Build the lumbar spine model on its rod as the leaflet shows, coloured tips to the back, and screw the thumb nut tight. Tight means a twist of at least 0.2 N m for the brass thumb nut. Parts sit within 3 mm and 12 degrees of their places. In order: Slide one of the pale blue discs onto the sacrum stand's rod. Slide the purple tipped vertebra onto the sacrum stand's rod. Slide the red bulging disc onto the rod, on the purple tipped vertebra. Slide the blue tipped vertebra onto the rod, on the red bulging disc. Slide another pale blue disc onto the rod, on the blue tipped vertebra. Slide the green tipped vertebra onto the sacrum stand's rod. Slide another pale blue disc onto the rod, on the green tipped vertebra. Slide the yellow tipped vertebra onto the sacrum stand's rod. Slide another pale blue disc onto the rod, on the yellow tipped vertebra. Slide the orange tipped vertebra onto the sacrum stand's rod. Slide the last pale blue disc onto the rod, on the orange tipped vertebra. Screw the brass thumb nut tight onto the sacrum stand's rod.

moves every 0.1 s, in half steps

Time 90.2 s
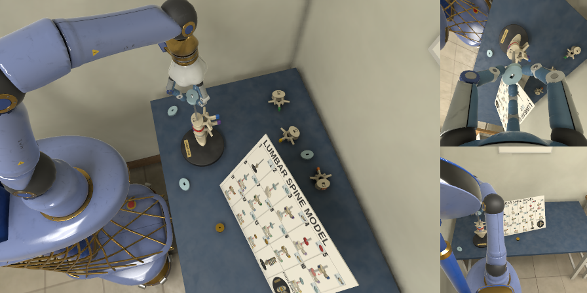C566 R478664364504600502597496523035t500475646i522512646m477512646e417581317

R500522500501502496500t500508497i496495498m504495498
R498526499502502489500
R495528497504500481500i496495498m503496498
R497530497506500474500t500507498
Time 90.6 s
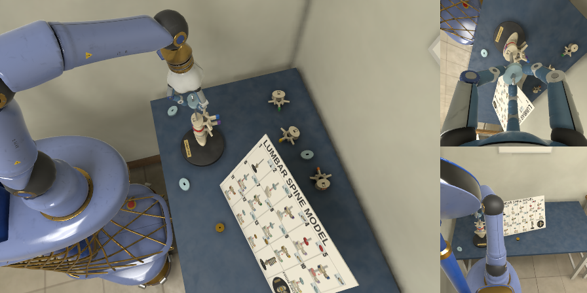C566 R478670364514599504596485523035t500475646i523512646m477511646e414580317

R495530497508500471500
R495530497508500471500
R497534497507500470500
R497534497507500470500m503498499
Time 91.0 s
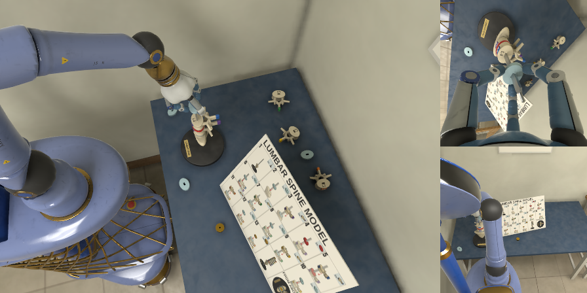C566 R478678364536593510591463521035t500475647i524512646m477511646e404577316

R497536497506500472500
R497544497505500476500
R498548499504500483500
R498546500
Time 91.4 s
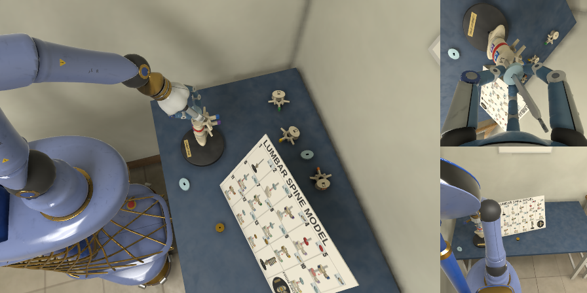C566 R478687364549586513584449520035t500476646i524513647m477511646e403577317

R498538500
R500528500
R500516500t500503499i497497499m501499500
Rt500501500i500501500m501500500
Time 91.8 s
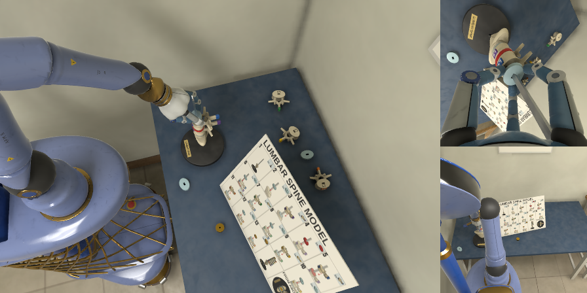C566 R478692364549586513584449520036t500476646i525513647m477511646e406578319

R502502500t500499500i501501500m499501500
Rt500498500i502500500m498501500
Rt500497500i502500500
Rt500496500i502501500m497501500
